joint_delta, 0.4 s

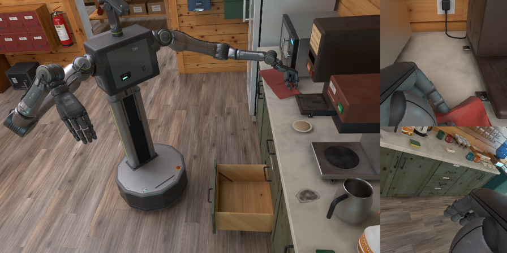R joints 46 72 117 74 -106 38, 568 -450 1267, 0 0 -100, 100 0 0, 114, tips 18 -13 147, 25 124 148, 5 125 149, -15 125 145, -33 123 122. L joints 23 60 51 53 -44 47, 682 832 921, 45 -25 -86, -47 -88 1, 5, tips 18 -40 147, 19 -72 149, 8 -53 80, -12 -49 71, -26 -48 65. Torso joints 775. Camera 1554 -623 1947, -64 44 -63, 63 77 -10

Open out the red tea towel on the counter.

L516503480508497482516t500512501i499490501m500501509r500501508l501500504
